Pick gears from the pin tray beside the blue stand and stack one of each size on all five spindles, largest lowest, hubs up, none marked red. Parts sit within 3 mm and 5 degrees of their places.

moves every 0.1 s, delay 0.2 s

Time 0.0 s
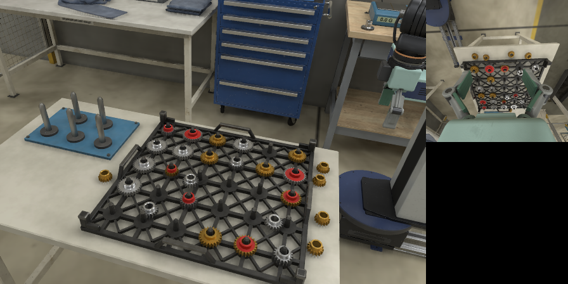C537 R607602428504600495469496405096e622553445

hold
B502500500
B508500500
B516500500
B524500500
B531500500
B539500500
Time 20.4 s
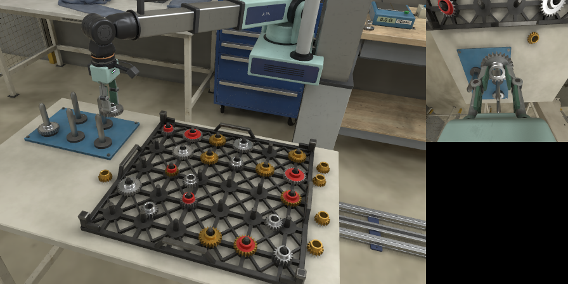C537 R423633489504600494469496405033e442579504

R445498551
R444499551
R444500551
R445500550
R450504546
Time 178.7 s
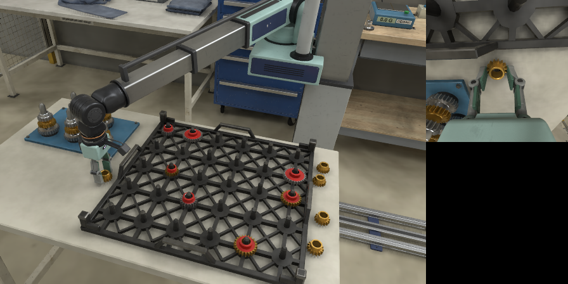C537 R423675451506600496469498405040e441617465

R500495500
R500489500
R500478500
R500468500
R501460500
R501458500
R501464500
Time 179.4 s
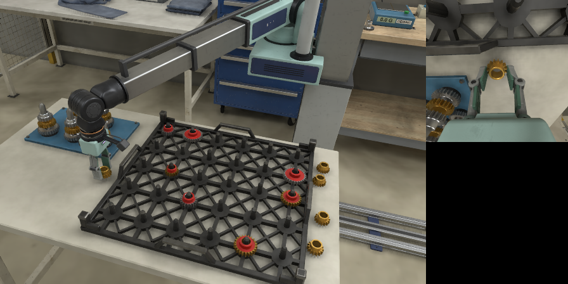C537 R423668451506600496469498405040e441610465

R500475501
R500485500
hold
R500497500
hold
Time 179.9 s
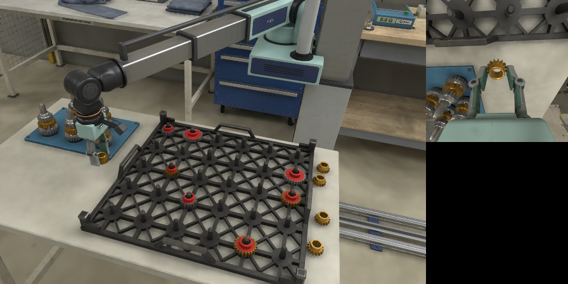C537 R423657451506600496469498405040e441601465

hold
hold
R495498504
R490495509
R479491518
R468486527499500500500
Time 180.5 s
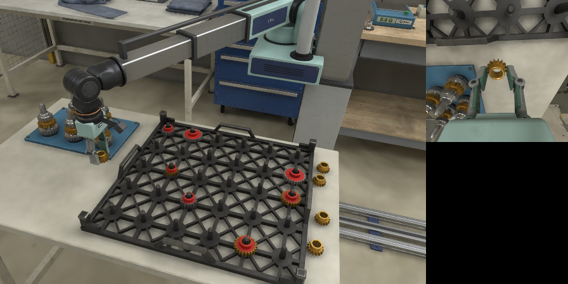C537 R422656453506600496469498405040e440600466

R458482536
R451479543499500501500
R448478546
R446478548
R445478549
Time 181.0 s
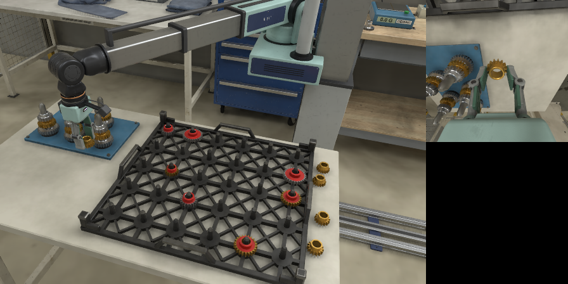C537 R407650465505600495469497405040e426594479

R445477549500500501500
R446477548
R445478548
R445480549500500501500
R444482549
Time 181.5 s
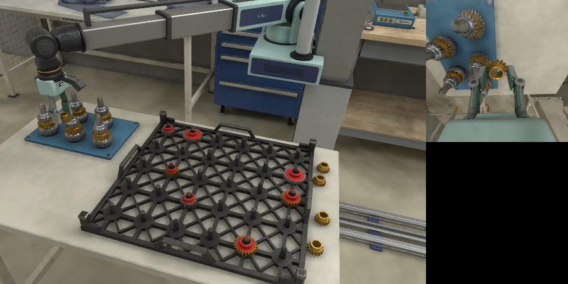C537 R383640486504600495469497405040e407586495

R447487547
R451495544
R461508534
R473517524
R485522513
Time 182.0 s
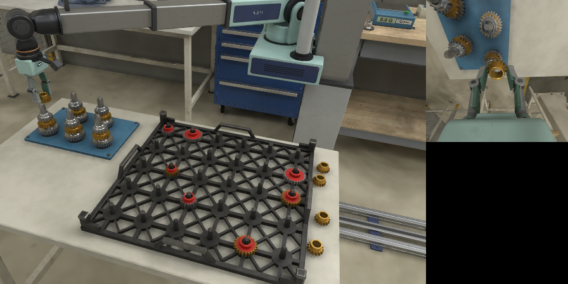C537 R365637502504600495469496405040e388583511

R493521506
R497519503
R499519501
R500519500
R500519500
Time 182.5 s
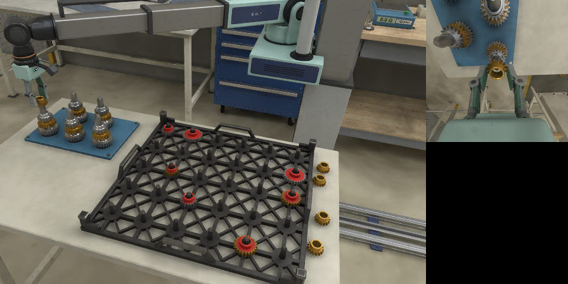C537 R361646506504600495469496405040e385590514

R500517500
R500515500
hold
hold
R500502500499500500500
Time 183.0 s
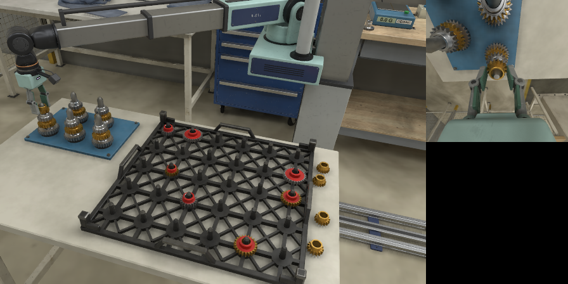C537 R361652506504600495469496405040e385596514

hold
hold
hold
R500500500
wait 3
R500500500500500500516
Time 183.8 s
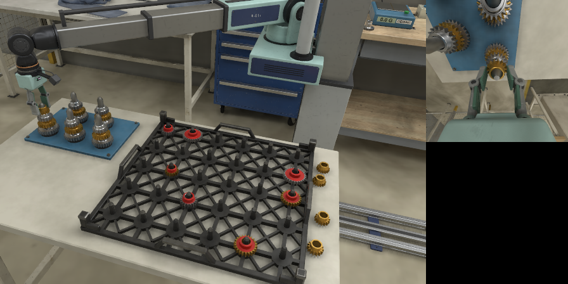C537 R361652506504600494469496405040e385596514

hold
hold
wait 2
R500496500
R500491500
R500479500
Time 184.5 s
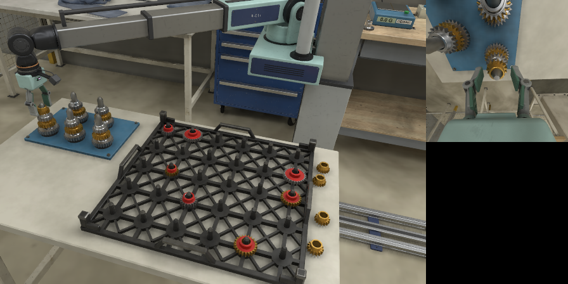C537 R361652506504600494469496405056e385596514

R502469500
R509465498
R519468495
R536477491
R552487487
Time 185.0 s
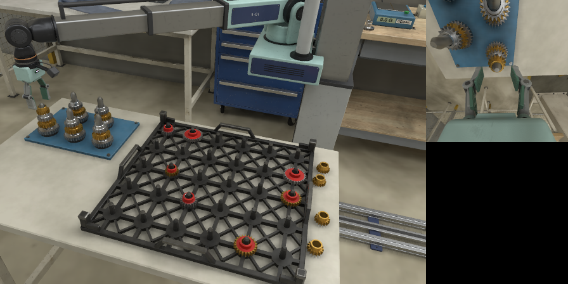C537 R363641505504600494469496405056e387587514

R565493485
R572497484
R574499484
R575500483
R575501483
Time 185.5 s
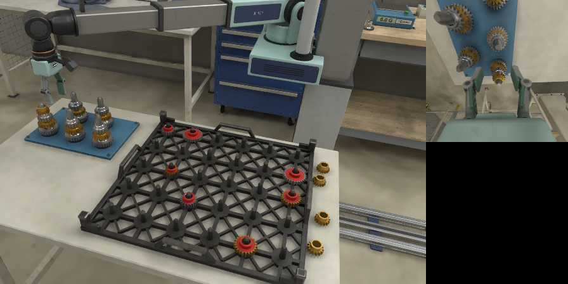C537 R387638499503600494469496405056e410584510

R575501483
R575501483
R574501483
R575502483
R575503483
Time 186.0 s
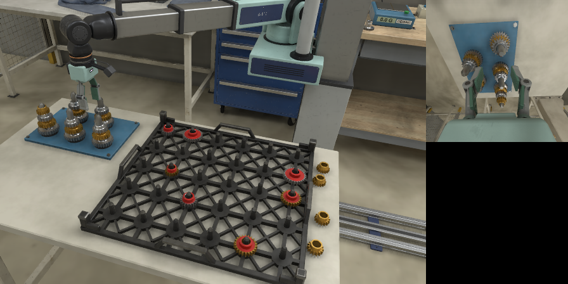C537 R417638493503600494469496405056e438584505

R575504484
R575506483
R575508482
R575509482
R574510482
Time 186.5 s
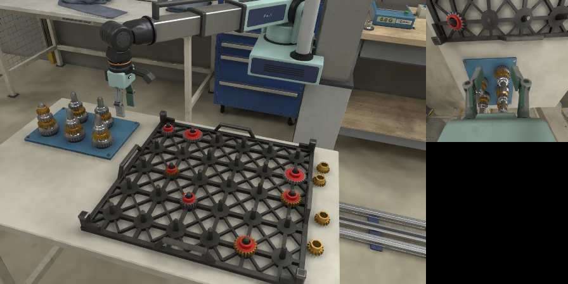C537 R446640486503600494469496405056e466586501

R574510482
R573510482
R573510483
R573510483
R574510483
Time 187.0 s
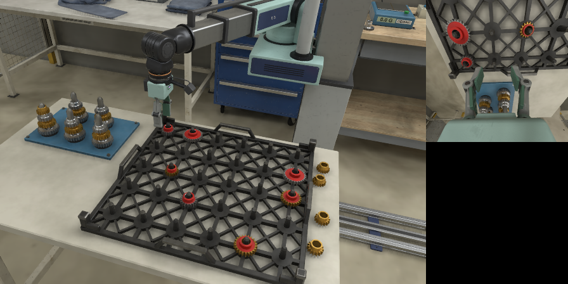C537 R472643479503600494469496405056e492589496

R574511483
R574511483
R574511483
R575511483
R575510483
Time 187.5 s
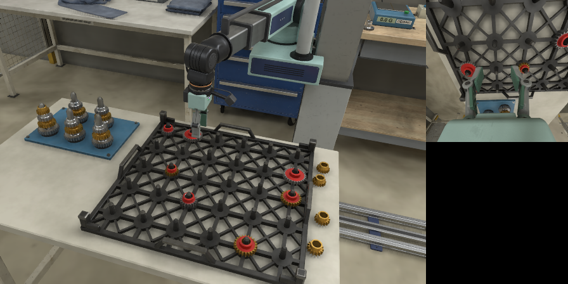C537 R501647473503600494469496405056e518593491

R575510482
R575510482
R575511483
R575511483
R574511483
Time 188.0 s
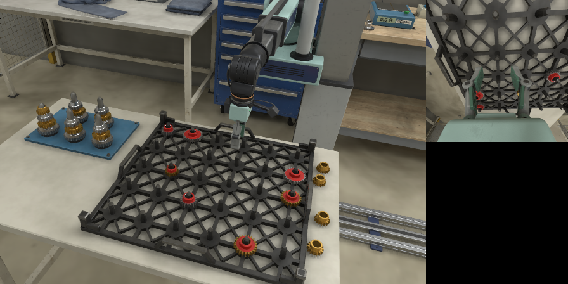C537 R534652465503600494469496405056e543596486

R574511483
R574511483
R575511482
R575510482
R570510483
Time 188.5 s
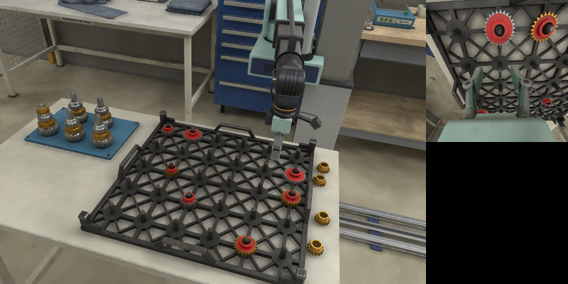C537 R560656459503600494469496405056e568600480

R564509486
R551507489
R538505492
R523503495
hold
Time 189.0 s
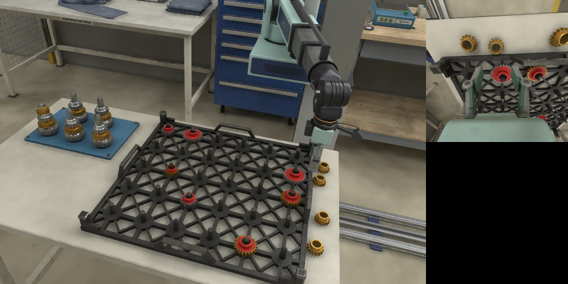C537 R587660453503600494469496405056e588603475

hold
hold
hold
R500506500500500500485
R500514499
